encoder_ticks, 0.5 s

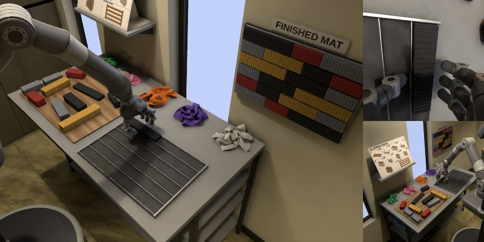R joints 14 42 9 101 -4 26 -33, 692 -48 47, 28 8 -96, 92 26 29, 60, tips 0 -43 176, 30 40 178, 0 40 178, -30 40 178. Torso joints 730. Base. Camera 292 -976 955, 42 62 -66, 83 -55 1
2208,2526,2148,3193,2007,2341,1672,60,0,-43,176,30,40,178,0,40,178,-30,40,178,730,0,0,2048

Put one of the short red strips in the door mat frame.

2135,2456,2142,3204,1974,2425,1695,61,0,-44,176,30,40,178,0,40,178,-30,40,178,730,0,0,2048
